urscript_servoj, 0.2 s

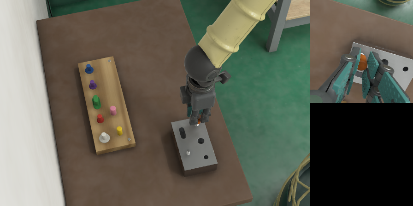R joints 149 -8 26 112 -11 -37 15, 627 49 916, 0 0 -100, -35 94 0, 15. Torso joints 537. Camera 632 761 2097, 8 -53 -85, -99 -13 -2
servoj([2.6001, -0.1439, 0.4576, 1.9505, -0.1963, -0.6542, 0.2687])
rq_move(221)
set_torso([0.537])

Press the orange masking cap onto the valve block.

servoj([2.5978, -0.1404, 0.4565, 1.9486, -0.1969, -0.6572, 0.2665])
rq_move(255)
